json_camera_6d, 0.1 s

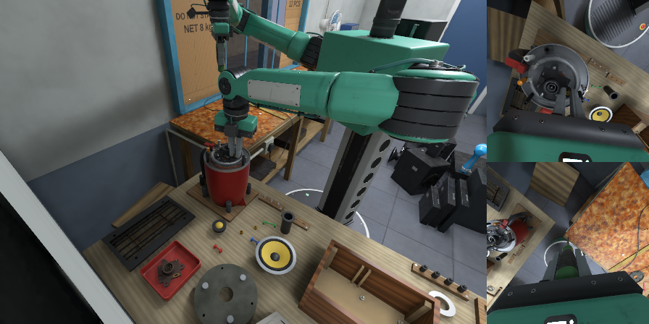R -85 -377 815, -3 79 61, -22 -60 77, 29. L -24 -30 669, -4 80 61, 94 23 -25, 9. Base. Camera 602, 4 -79 -61
{"right": {"position": [-0.085, -0.377, 0.815], "rotation": [-0.974, 0.110, -0.197, -0.223, -0.603, 0.766], "gripper": 0.029}, "left": {"position": [-0.024, -0.030, 0.669], "rotation": [0.337, -0.560, 0.757, 0.941, 0.233, -0.246], "gripper": 0.009}, "base": [0.000, 0.000, 0.000]}

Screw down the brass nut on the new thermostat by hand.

{"right": {"position": [-0.085, -0.377, 0.815], "rotation": [-0.974, 0.110, -0.197, -0.223, -0.603, 0.766], "gripper": 0.000}, "left": {"position": [-0.024, -0.030, 0.669], "rotation": [0.709, -0.406, 0.577, 0.704, 0.452, -0.548], "gripper": 0.000}, "base": [0.000, 0.000, 0.000]}
